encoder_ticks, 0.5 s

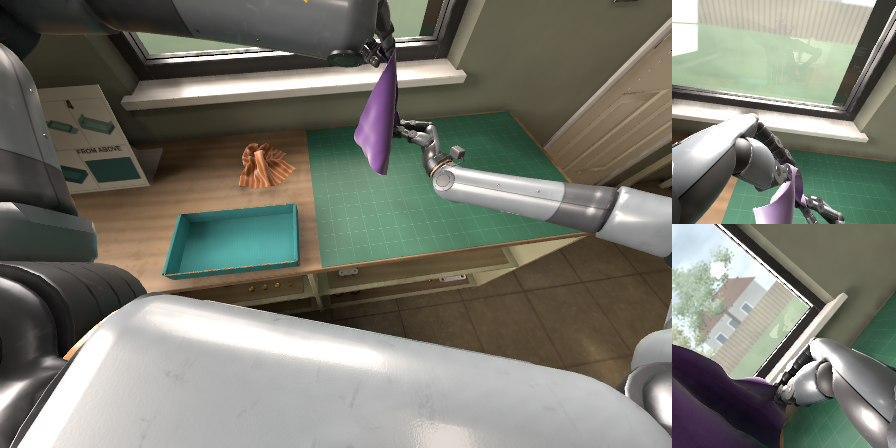R joints 63 62 -86 105 121 36 48, 660 -61 1025, 31 95 2, 95 -31 5, 0, tips 16 38 126, 24 51 125, 6 52 126, -13 48 121. L joints 106 62 -88 118 62 -68 143, 625 5 1216, 36 -55 -75, -78 -62 9, 0, tips 15 -38 124, 24 -49 125, 6 -50 124, -13 -47 121. Torso joints 678. Base. Head 10 60. Camera 116 11 1416, 49 9 -87, 17 -98 0
2763,2749,1068,3244,3420,2458,2599,0,16,38,126,24,51,125,6,52,126,-13,48,121,3257,2752,1052,3388,2751,1276,3679,0,15,-38,124,24,-49,125,6,-50,124,-13,-47,121,678,0,0,2048,2162,2731

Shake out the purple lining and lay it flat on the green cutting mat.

2772,2787,1065,3224,3228,2351,2746,0,18,62,118,23,42,121,6,44,123,-13,48,121,3243,2779,1043,3400,2722,1308,3629,0,18,-56,118,23,-40,121,6,-47,123,-12,-47,121,678,0,0,2048,2160,2730
